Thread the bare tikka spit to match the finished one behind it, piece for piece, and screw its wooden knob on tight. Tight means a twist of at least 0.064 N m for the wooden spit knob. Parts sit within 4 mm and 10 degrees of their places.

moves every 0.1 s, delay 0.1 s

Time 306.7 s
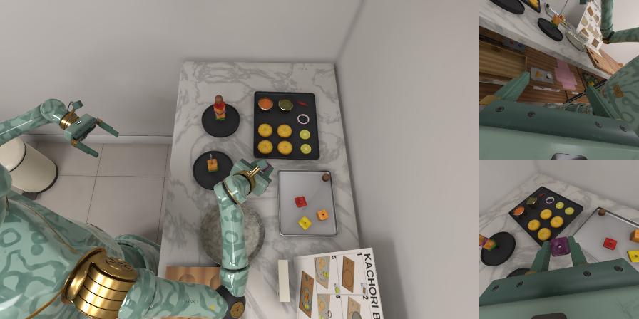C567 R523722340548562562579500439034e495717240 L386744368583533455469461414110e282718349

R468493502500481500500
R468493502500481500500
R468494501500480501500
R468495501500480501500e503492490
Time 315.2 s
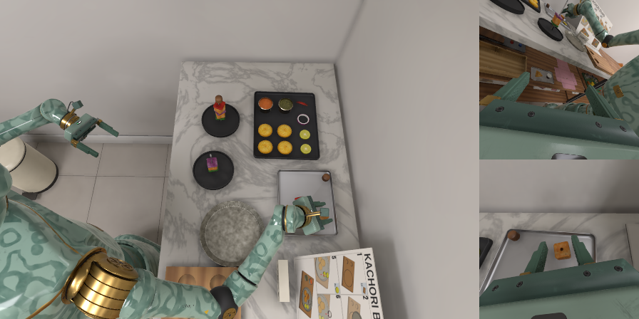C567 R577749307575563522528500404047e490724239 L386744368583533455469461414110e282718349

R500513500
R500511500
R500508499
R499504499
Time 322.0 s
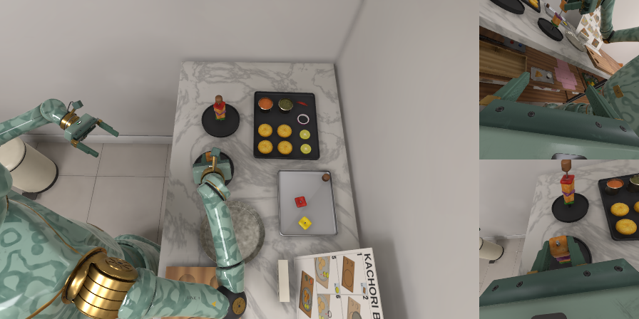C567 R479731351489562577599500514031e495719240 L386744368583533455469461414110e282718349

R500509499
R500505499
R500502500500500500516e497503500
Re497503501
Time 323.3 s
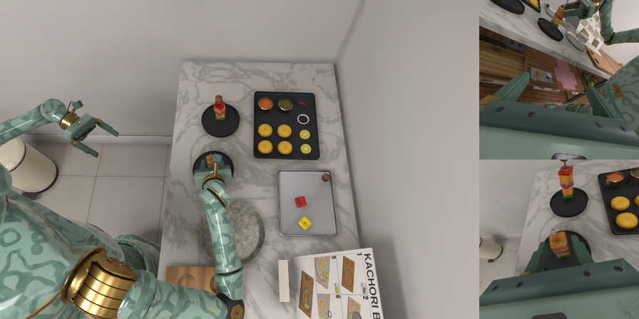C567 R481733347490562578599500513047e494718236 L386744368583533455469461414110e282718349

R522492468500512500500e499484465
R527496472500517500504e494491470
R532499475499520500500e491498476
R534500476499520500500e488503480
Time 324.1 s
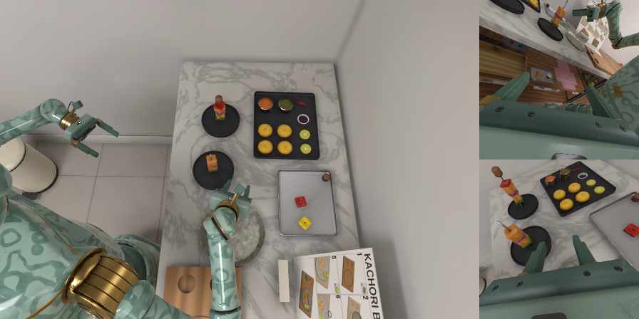C567 R505730325526563573594500466051e489713215 L386744368583533455469461414110e282718349

R540501488500521500500e497508505
R541501491500521500500e501507511
R542500495499520500500e505507517
R542500499499520500500
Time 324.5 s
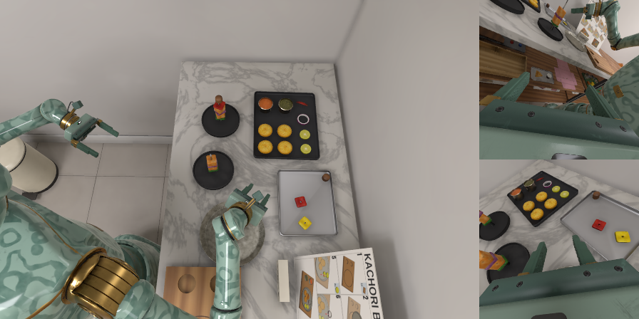C567 R522731320546563563581501441051e488716216 L386744368583533455469461414110e282718349

R541502501500520500500
R540503503500521500500
R538506503500521500500e503511532
R537510502499520500500e499513533
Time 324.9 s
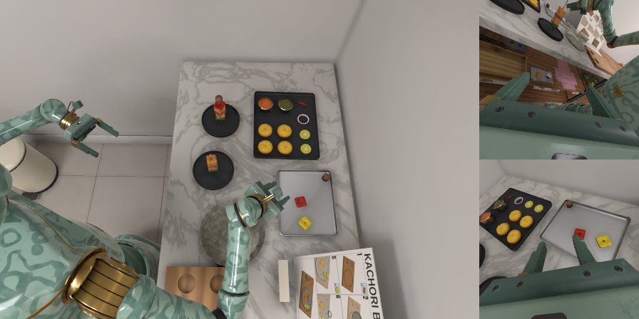C567 R541732321563564544557501418051e491719229 L386744368583533455469461413110e282718349

R535517500499520500500e497514531
R531522498500520499500e496513529
R527526496500519499500e494513525
R522527496500516500500e493510522
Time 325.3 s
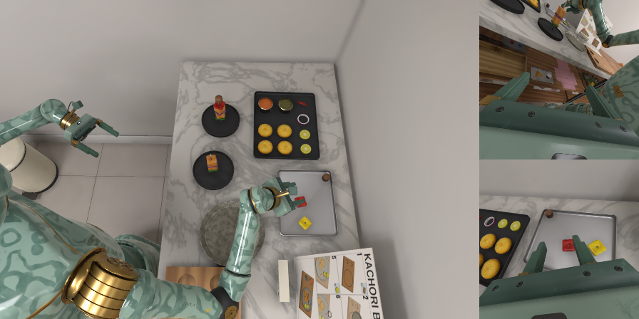C567 R554741320573564524532500405051e490724241 L386744368583533455469461414110e282718349

R515524496500511500500
R509517497
R504510499500502500500
hold
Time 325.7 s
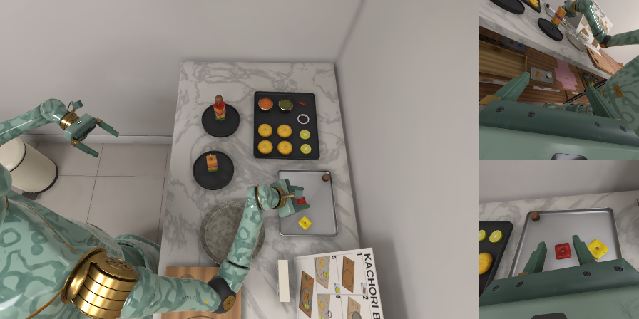C567 R559748319575564517522500402051e489726245 L386744368583533455469461414110e282718349

hold
hold
hold
R500506500
R500513500500501499500
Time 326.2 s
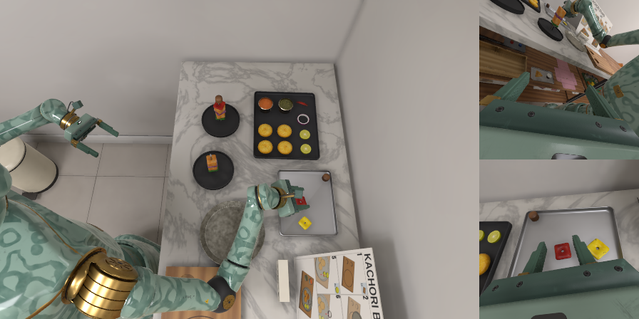C567 R559749319575564517522500402051e489726245 L386744368583533455469461414110e282718349

R500516500
R499515500
R499512499
R499508499
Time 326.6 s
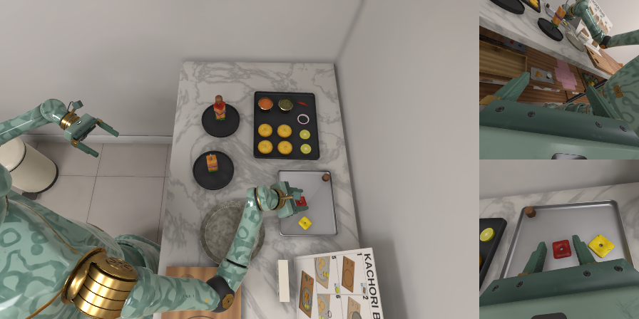C567 R559755319576564516521499402051e487727245 L386744368583533455469461414110e282718349

hold
R500501500
hold
R500500500500500500480
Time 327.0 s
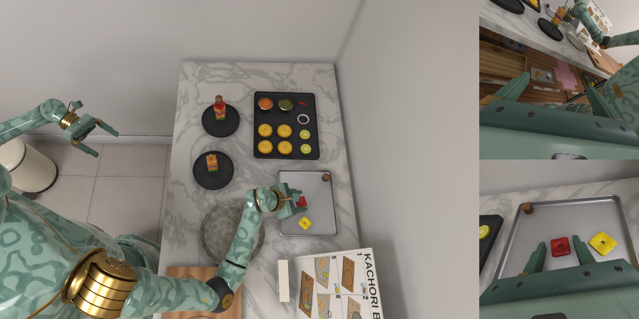C567 R559757319576563516521499402051e487727245 L386744368583533455469461414110e282718349

hold
hold
hold
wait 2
R500491500
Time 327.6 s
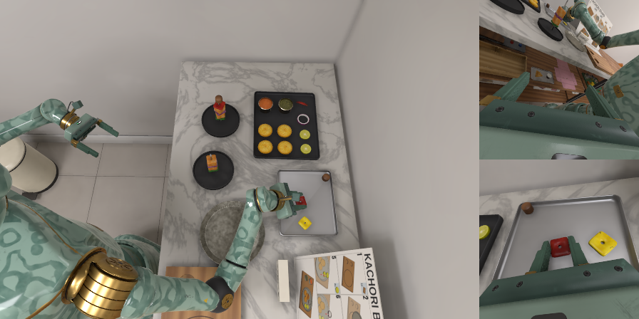C567 R559757319576563516521499402035e487727245 L386744368583533455469461414110e282718349

R499482500501499500500
R498471500500495500500
R495465502500490500500
R489465505500486500500
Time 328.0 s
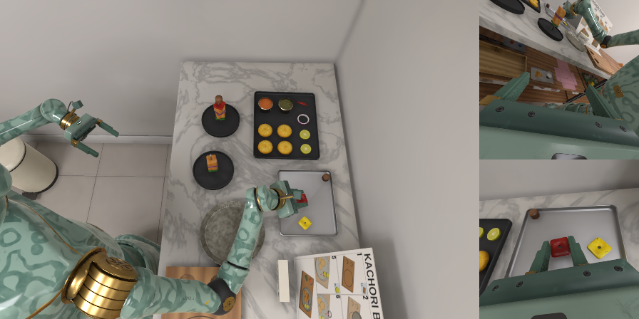C567 R559748319575563520526500403035e489726244 L386744368583533455469461414110e282718349

R481469507500483500500e508488482
R474475509500481500500e506489480
R469480511500480500500e505488480
R466483511500480501500e505487482
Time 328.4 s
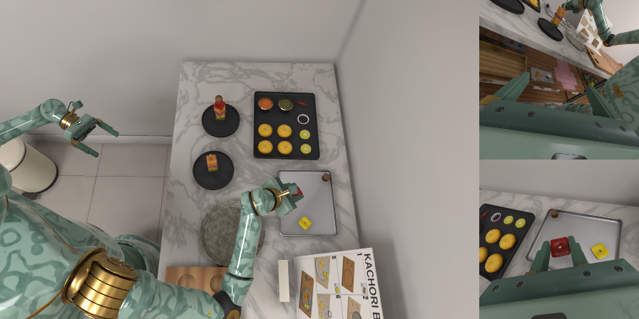C567 R548735323566563540552499415035e493719234 L386744368583533455469461414110e282718349

R465484511500480501500e505487484
R465484511500480500500e506487485
R465484511500480500500e506486487
R465484510500480501500e506485489
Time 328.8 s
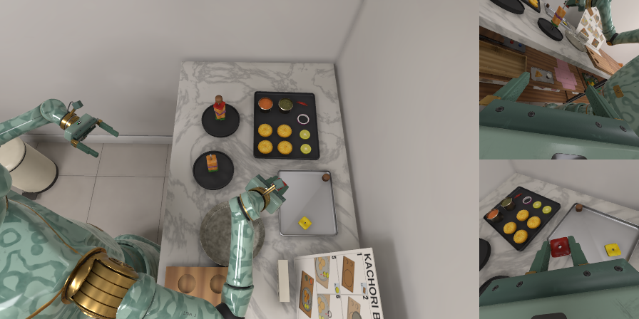C567 R533729328552563557574499433035e495714228 L386744368583533455469461414110e282718349

R465483510500480501500
R464485510500480500500
R463486510501480500500
R463487510501480501500e505490497
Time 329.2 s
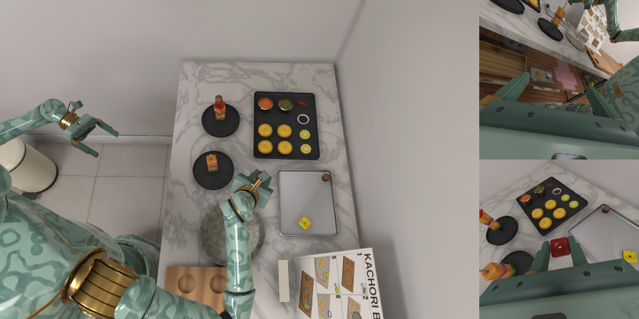C567 R520723332536564568588499453035e497709225 L386744368583533455469461414110e282718349

R462488510500480501500e505492501
R462490510500480500500
R461492510500480500500
R461494509500480500500
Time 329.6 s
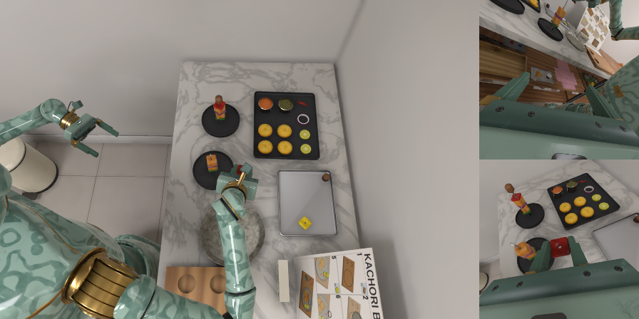C567 R502718337513564576599499484035e500704226 L386744368583533455469461414110e282718349

R461495509501481501500e503500508
R461497509501482501500e502504511
R463498508500483500500e502504513
R471499506500489500500
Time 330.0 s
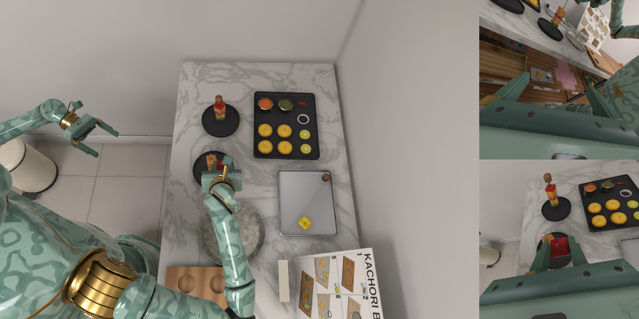C567 R488717340495564577600500507035e501704228 L386744368583533455469461414110e282718349

R480500504500495501500
R489500502
hold
hold
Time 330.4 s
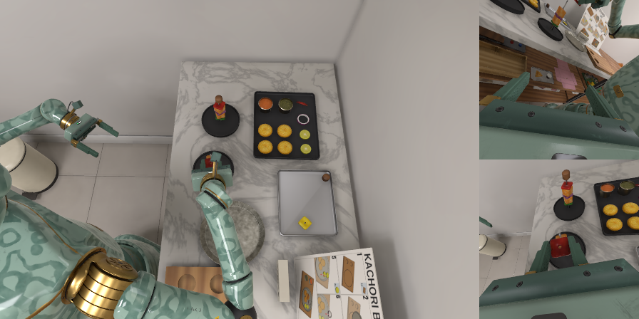C567 R481717341489564576599500514035e501705232 L386744368583533455469461414110e282718349

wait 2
R500500505
R499501510
R498501513
R498501514
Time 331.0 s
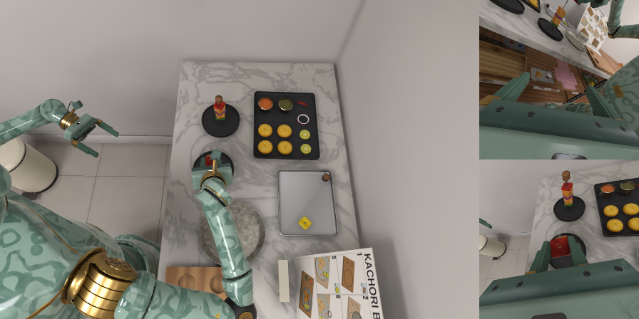C567 R481717344489564576599500514035e501707235 L386744368583533455469461414110e282718349

R498501514
R498501512
R499501509
R498502506
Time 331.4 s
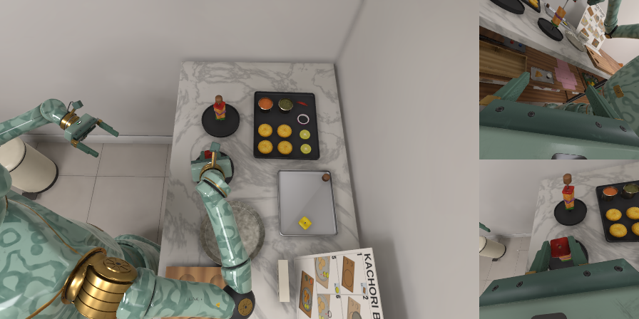C567 R480718349489564576599500514035e501710242 L386744368583533455469461414110e282718349

R499504503
R500506501
R500507500
R500506500
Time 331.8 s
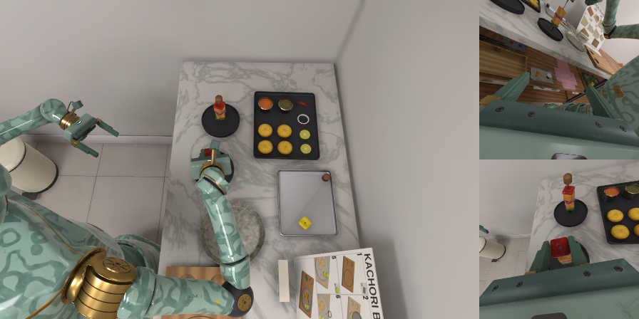C567 R480720351489564576599500514035e500712243 L386744368583533455469461414110e282718349

R500506499
R499507500
R500504500
hold
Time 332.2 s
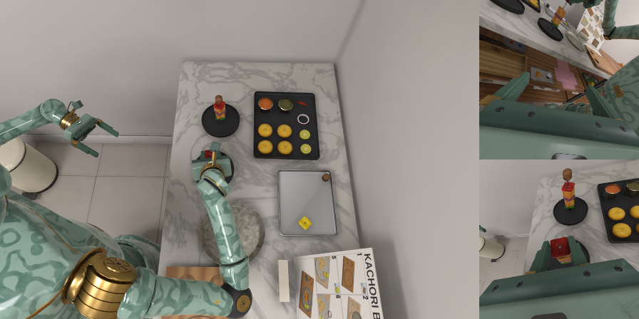C567 R480723351489564576599500514035e499713243 L386744368583533455469461414110e282718349

hold
hold
R499506500e496507499
R499513500
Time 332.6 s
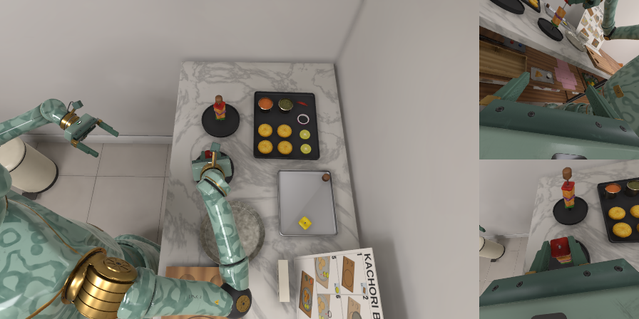C567 R480724351489564576599500514035e498714243 L386744368583533455469461414110e282718349

R499517500
R500513500
R500507500
R500502500500500500514
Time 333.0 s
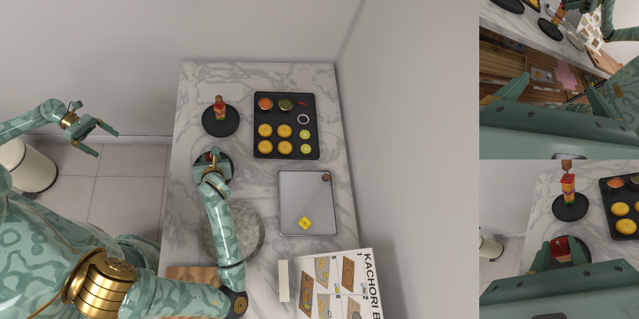C567 R480729351489564576599500514035e497716241 L386744368583533455469461414110e282718349

hold
hold
hold
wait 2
R501497492
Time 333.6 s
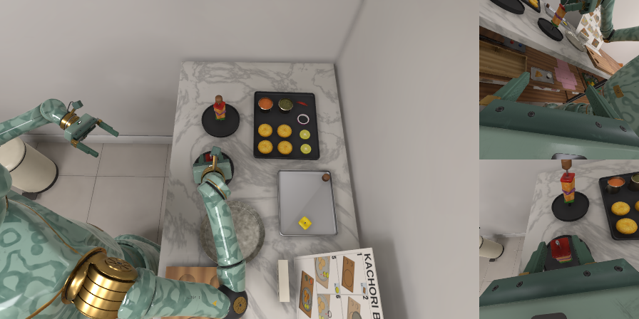C567 R480729351489564576599500514049e496716241 L386744368583533455469461414110e282718349

R502495482
R505493470e505481467
R509491462e505473457
R520491464500501500500e504468457
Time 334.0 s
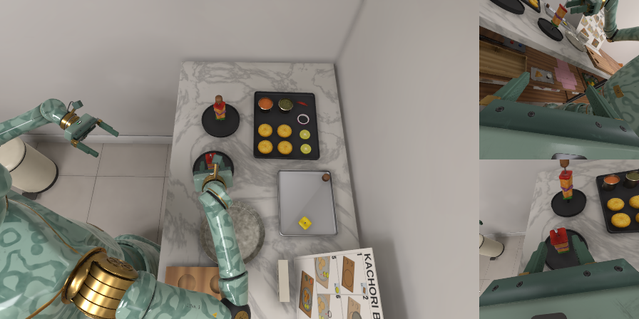C567 R482727340489564576599500514049e498708228 L386744368583533455469461414110e282718349

R531494473500503500500e501473465
R537498487500509500500
R538501498500516500500
R537501504500519500500
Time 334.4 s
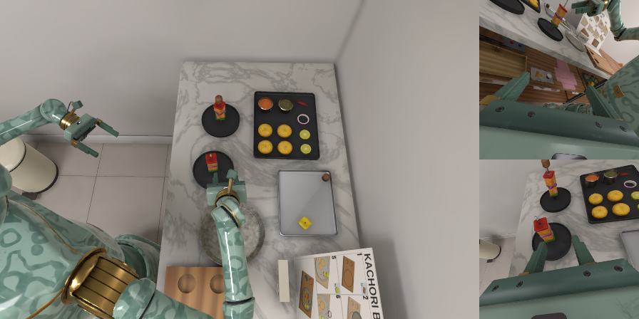C567 R496725333498563577600500502049e498702219 L386744368583533455469461414110e282718349

R536501504500520500500
R536502503500520500500e498511510
R537502503500520500485e498513512
R539502504499520500500e500512515
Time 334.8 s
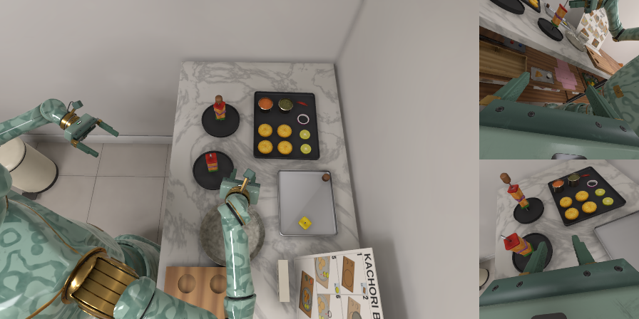C567 R511726335520564575597501474049e498706223 L386744368583533455469461414110e282718349

R541503503499520499500
R542503503500520499500
R544502503500521500500
R548502504500521500500e500513526
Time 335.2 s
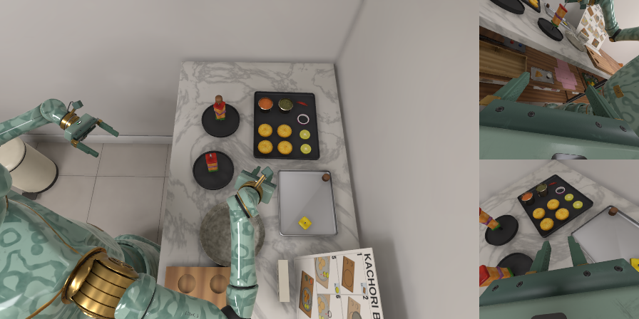C567 R526727336538564567587500451034e498709228 L386744368583533455469461414110e282718349

R552503504500520500500e499513529
R555504504500519500500e500510532
R556503504500518499500e501506534
R557505505500516499500
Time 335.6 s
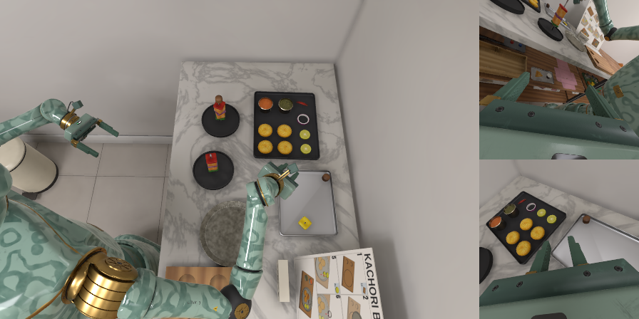C567 R549729338554564554570500429034e499713240 L386744368583533455469461414110e282718349

R556509505500514499500
R552518505500512500500
R547526505500510500500
R538530504500506499500
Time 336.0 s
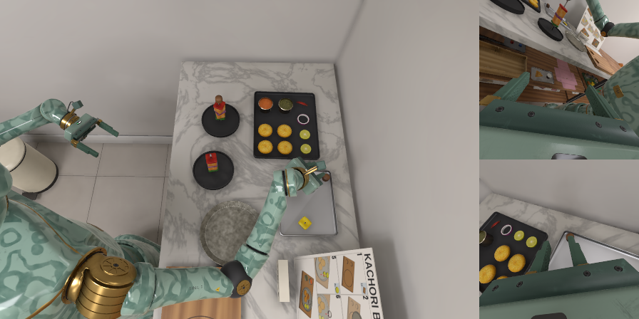C567 R572735340563565542555500416034e499713254 L386744368583533455469461413110e282718349

R528531503500504499500
R518525501
R510517501
R504509500
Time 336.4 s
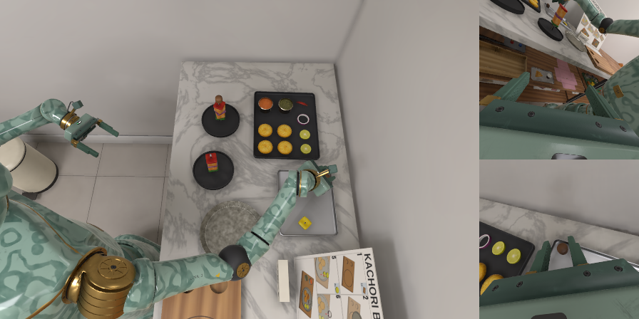C567 R583747341566565539551500414034e499711265 L386744368583533455469461414110e282718349

hold
hold
hold
hold
R500500501
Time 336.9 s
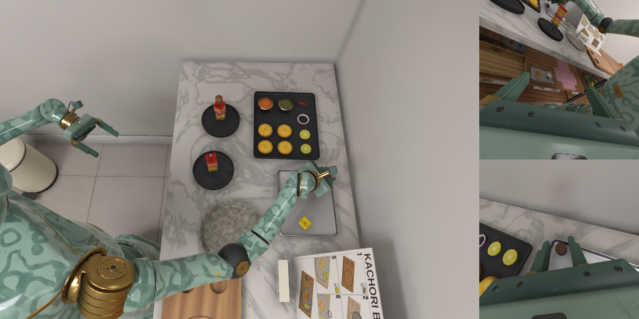C567 R583748341566564539551500414034e498711266 L386744368583533455469461414110e282718349

R500502501
R500504501
R500505500
R500505500
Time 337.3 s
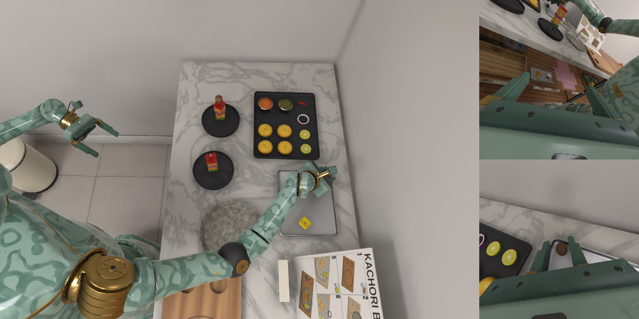C567 R583749341566564539551500414034e498711267 L386744368583533455469461414110e282718349

R499505500
R499505500
R500505499
R500505499
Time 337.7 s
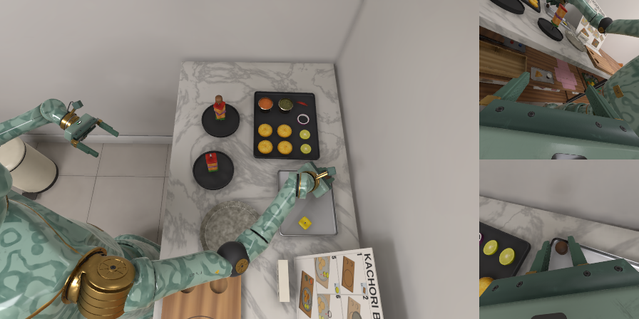C567 R583752342566564539551500414034e498712267 L386744368583533455469461414110e282718349

R500504500
R500505500
R500505500
hold
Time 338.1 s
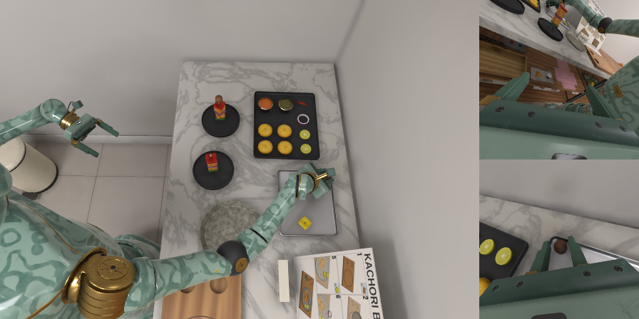C567 R583754342566564539551500414034e497712268 L386744368583533455469461414110e282718349

hold
hold
R500500499500500500487
hold
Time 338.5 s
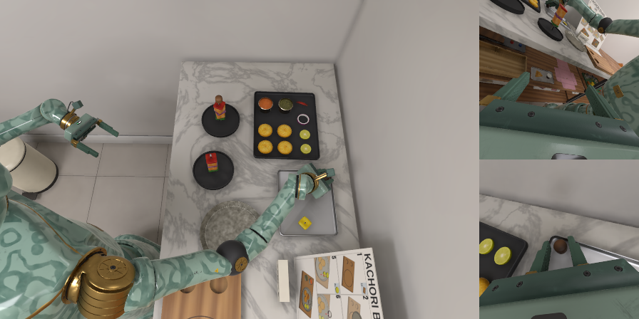C567 R583755342566564539551500414029e497712268 L386744368583533455469461414110e282718349

hold
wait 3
R499492500
R499482500
R497468500501498500500
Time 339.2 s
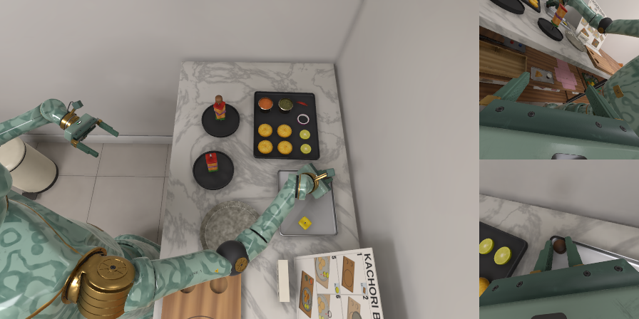C567 R583753342566564539551500414025e498712267 L386744368583533455469461414110e282718349

R492459500501496500500
R476461500500492500500e504501477
R460467500500489500500
R450474500500487500500
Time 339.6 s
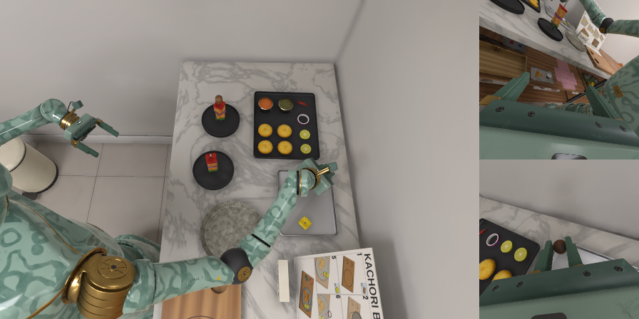C567 R578739342564564543556500417025e500711261 L386744368583533455469461414110e282718349

R446479500500486500500
R444482500500485500500
R443482500500484501500e501496473
R442482500499482501500e501493476
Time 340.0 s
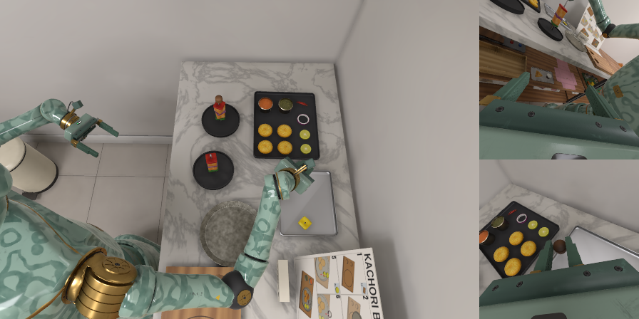C567 R557730342555563554570500429025e500712246 L386744368583533455469461414110e282718349

R442482500499481501500e503490478
R443482500500481501500
R444483500500480501500
R446485500500479500500
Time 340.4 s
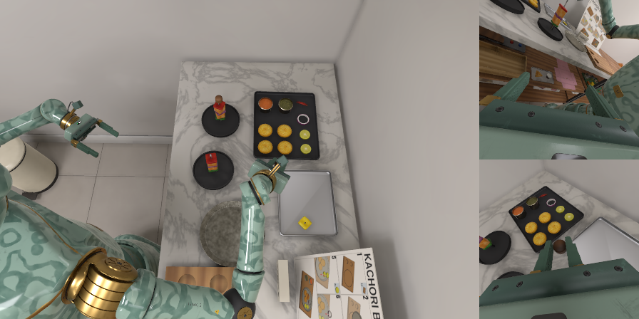C567 R530721342537564567588500452025e502706235 L386744368583533455469461414110e282718349

R447487500500479500500e502490489
R448490500500480501500e501493492
R450491500500480501500e502492494
R451494499500479501500e502494496
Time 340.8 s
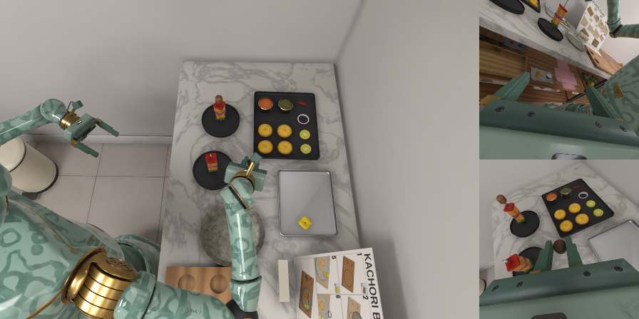C567 R508716342516564575598499479025e502702231 L386744368583533455469461414110e282718349

R452496498500479501500e501497498
R455497498500481500500
R459498498500484500500
R467500499500489501500
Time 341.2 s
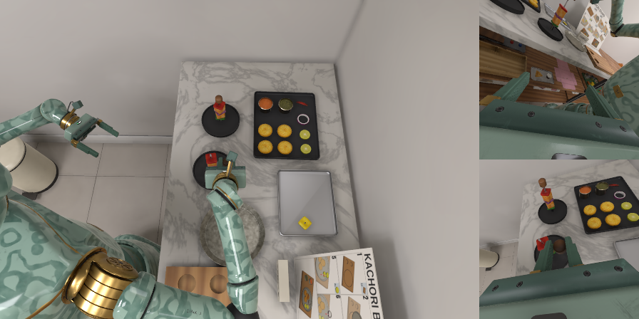C567 R491715341497564577600499504025e503701231 L386744368583533455469461414110e282718349

R478500499501494501500
R489500499
hold
hold
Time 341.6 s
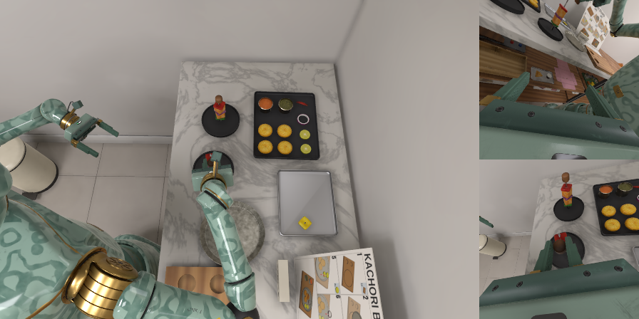C567 R481715341489564576599500515025e503702232 L386744368583533455469461414110e282718349

hold
hold
R499500501
R499500504
R499500506
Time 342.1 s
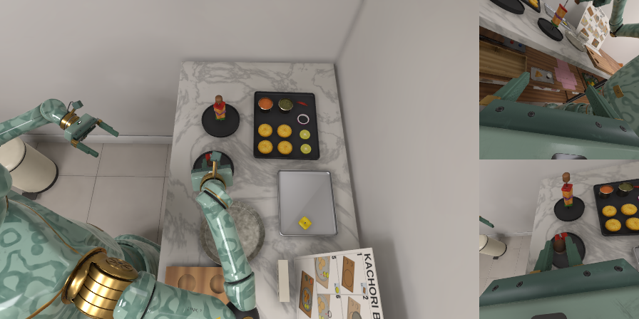C567 R481715341489564576599500515025e503702232 L386744368583533455469461414110e282718349

R499500506
R499500505
R499500505
R499500505
